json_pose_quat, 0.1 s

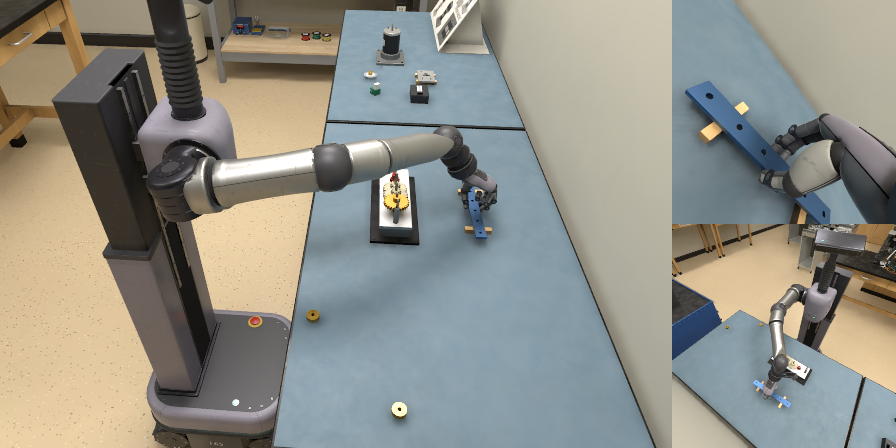R 678 57 22, 0 -1 -100, 100 1 0, 19, tips 13 19 105, 21 50 106, 5 50 105, -8 35 48. Base. Camera 414 -879 770, -5 75 -66, 100 8 0
{"arm": {"position": [0.678, 0.057, 0.022], "rotation": [0.003, 0.704, 0.710, -0.002], "gripper": 0.019, "thumb": [0.013, 0.019, 0.105], "index": [0.021, 0.050, 0.106], "middle": [0.005, 0.050, 0.105], "ring": [-0.008, 0.035, 0.048]}, "base": [0.000, 0.000, 0.000]}

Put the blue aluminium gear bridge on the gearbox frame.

{"arm": {"position": [0.667, 0.056, 0.048], "gripper": 0.004, "thumb": [0.015, 0.038, 0.100], "index": [0.018, 0.040, 0.102], "middle": [0.005, 0.042, 0.101], "ring": [-0.009, 0.036, 0.047]}}
